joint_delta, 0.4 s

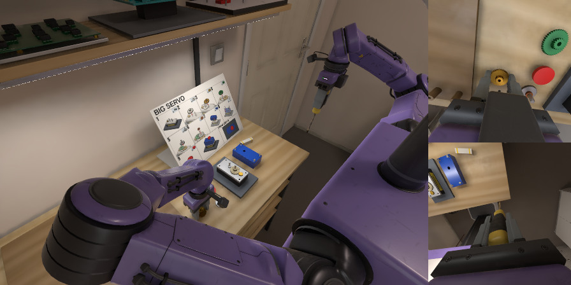R joints 127 86 89 131 2 -153 -66, 319 -319 1140, 0 0 -100, 2 -100 0, 30. L joints 129 39 32 125 -64 -57 88, 396 189 874, 0 -1 -100, 11 -99 1, 38. Torso joints 751. Base. Camera 108 388 1523, 54 -49 -68, -67 -75 1

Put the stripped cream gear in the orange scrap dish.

R500500500500501499501491 L509503502503511492497515 B500500500
